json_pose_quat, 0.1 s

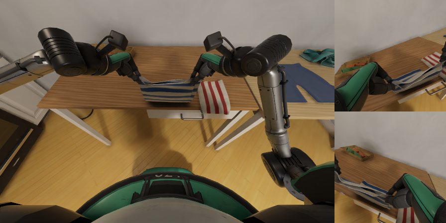R 439 -95 1032, 9 40 -91, 100 0 9, 0, tips 14 37 126, 17 52 126, 7 45 63, -10 43 56, -22 42 51. L 437 105 1035, 9 -38 -92, -100 0 -9, 0, tips 14 -40 126, 16 -54 126, 6 -45 63, -10 -43 56, -22 -42 51. Base. Head 0 52. Camera 113 0 1317, 54 0 -84, 0 -100 0
{"right": {"position": [0.439, -0.095, 1.032], "rotation": [0.113, -0.684, -0.698, -0.179], "gripper": 0.000, "thumb": [0.014, 0.037, 0.126], "index": [0.017, 0.052, 0.126], "middle": [0.007, 0.045, 0.063], "ring": [-0.010, 0.043, 0.056], "little": [-0.022, 0.042, 0.051]}, "left": {"position": [0.437, 0.105, 1.035], "rotation": [0.103, 0.686, -0.700, 0.168], "gripper": 0.000, "thumb": [0.014, -0.040, 0.126], "index": [0.016, -0.054, 0.126], "middle": [0.006, -0.045, 0.063], "ring": [-0.010, -0.043, 0.056], "little": [-0.022, -0.042, 0.051]}, "base": [0.000, 0.000, 0.000], "head": [-0.001, 0.906]}

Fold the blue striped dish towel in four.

{"right": {"position": [0.435, -0.095, 1.013], "rotation": [0.120, -0.685, -0.697, -0.173], "thumb": [0.017, 0.061, 0.117], "index": [0.021, 0.031, 0.118], "ring": [-0.010, 0.044, 0.055], "little": [-0.021, 0.041, 0.051]}, "left": {"position": [0.433, 0.105, 1.015], "rotation": [0.107, 0.687, -0.700, 0.163], "thumb": [0.017, -0.063, 0.117], "index": [0.021, -0.032, 0.117], "middle": [0.006, -0.044, 0.063], "little": [-0.021, -0.042, 0.051]}, "head": [0.000, 0.905]}
